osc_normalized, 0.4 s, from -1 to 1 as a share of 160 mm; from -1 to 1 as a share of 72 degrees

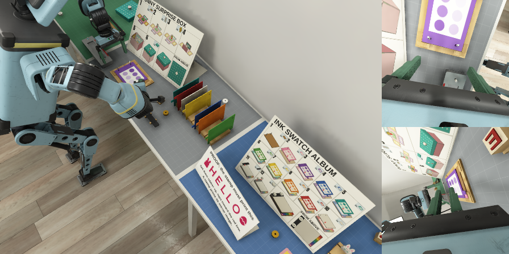R 388 -364 95, 45 82 -36, -14 -33 -93, 19. L 392 -104 64, 0 -26 -97, -100 0 0, 110. Base. Camera 7 -1226 1168, 33 42 -84, 79 -61 0

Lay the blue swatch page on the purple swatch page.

[-0.040, -0.426, 0.081, -0.022, -0.155, -0.144, 0.66, 0.000, 0.000, 0.000, 0.000, 0.000, 0.000, -1.00, 0.000, 0.000, 0.000]
